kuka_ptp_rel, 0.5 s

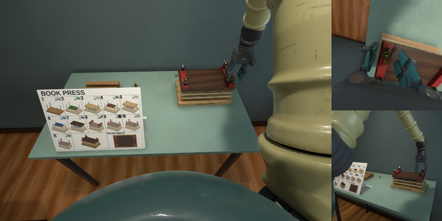R joints 137 5 -31 106 29 -37 144, 664 -518 192, 0 -1 -100, 23 97 -1, 54. Torso joints 681. Head -14 52. Camera 123 -19 723, 60 -15 -78, -25 -97 0

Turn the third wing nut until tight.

PTP_REL {A1 1.79, A2 3.26, A3 2.87, A4 -0.19, A5 -7.97, A6 1.15, A7 -13.15}
